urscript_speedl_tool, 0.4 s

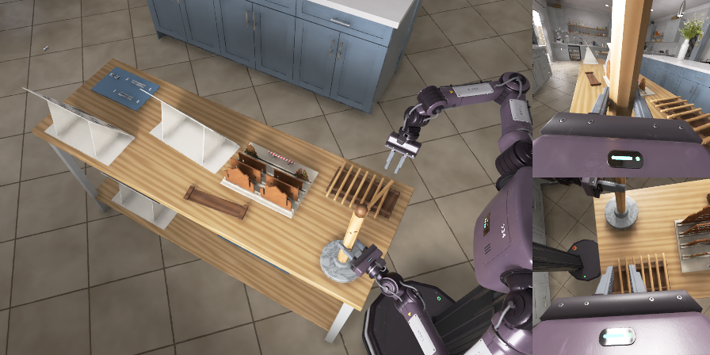R 436 1212 817, -25 88 -40, -85 0 53, 27. L 261 1334 582, -65 1 76, 76 0 65, 39. Base. Camera 2375, -2 84 54, 100 2 0

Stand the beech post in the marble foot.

speedl(in_tool([-0.153, -0.008, 0.169, 0.03, 0.00, -0.04]), a=5) # right
rq_move(193) # right
speedl(in_tool([0.001, 0.003, -0.002, -0.60, 0.00, 0.00]), a=5) # left
rq_move(191) # left
set_base([0.000, 0.000, 0.000])
